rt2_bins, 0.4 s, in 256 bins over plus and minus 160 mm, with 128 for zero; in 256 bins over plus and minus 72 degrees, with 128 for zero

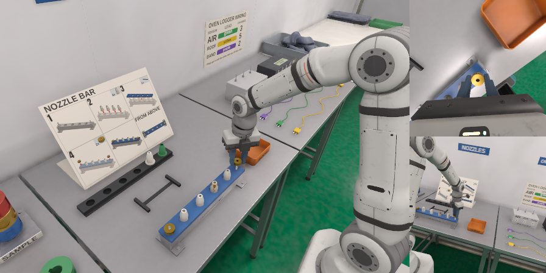R 474 -126 98, 0 0 -100, -67 -74 0, 29. Base. Camera 205 504 716, 43 -66 -61, -82 -57 4

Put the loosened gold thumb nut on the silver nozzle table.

0 151 121 140 128 128 110 215 128 128 128
